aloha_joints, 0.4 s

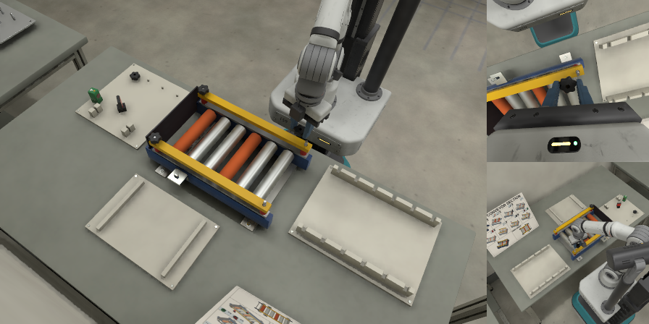R joints -16 -12 136 0 56 -153, 331 76 984, 0 0 -100, 19 98 0, 33. Torso joints 416. Base. Camera 911 269 1722, -46 -29 -84, -56 83 2
[-0.275, -0.203, 2.377, -0.002, 0.973, -2.676, 0.30, 0.416, 0.000, 0.000, 0.000]

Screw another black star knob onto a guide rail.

[-0.359, -0.184, 2.377, 0.004, 0.949, -2.763, 0.21, 0.416, 0.000, 0.000, 0.000]
